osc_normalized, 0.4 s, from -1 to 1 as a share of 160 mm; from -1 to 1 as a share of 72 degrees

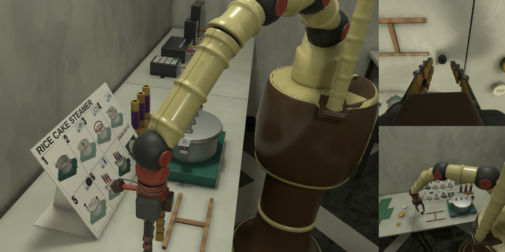R 363 669 71, 0 0 -100, -14 99 0, 50. Base. Camera 141 1211 760, 22 -83 -51, -95 -30 6

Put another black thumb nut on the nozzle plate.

[-0.010, 0.006, -0.071, 0.000, 0.000, 0.000, 0.24, 0.000, 0.000, 0.000]
